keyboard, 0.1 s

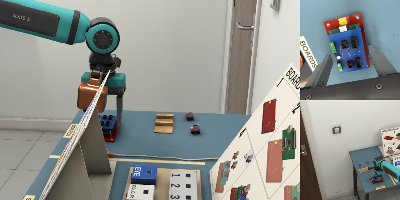R -121 445 1027, 0 100 0, 100 0 -9, 68. Camera 491, 0 36 93, 100 0 0

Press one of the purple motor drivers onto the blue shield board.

> d9 r12 w4 x36
